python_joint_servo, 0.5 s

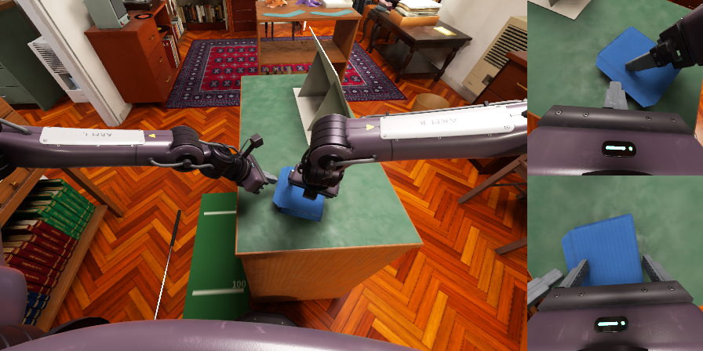R joints 106 27 -115 112 -68 -19 11, 503 -106 44, 42 -4 -90, -28 -96 -8, 100. L joints 96 45 -116 110 -22 -4 -91, 520 5 52, 34 -62 -71, -88 -48 0, 0. Torso joints 642. Base. Camera 132 -8 549, 63 6 -78, 9 -100 -1
right.servo_j([1.857, 0.463, -2.015, 1.952, -1.192, -0.323, 0.184])
right.gripper.move(0.100)
left.servo_j([1.679, 0.789, -2.026, 1.926, -0.391, -0.063, -1.585])
left.gripper.move(0.000)
torso.move(0.642)
base.move(0.000, 0.000, 0.000)

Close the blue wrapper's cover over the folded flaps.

right.servo_j([1.856, 0.461, -2.016, 1.953, -1.192, -0.324, 0.186])
right.gripper.move(0.099)
left.servo_j([1.672, 0.762, -2.017, 1.905, -0.391, -0.066, -1.576])
left.gripper.move(0.001)
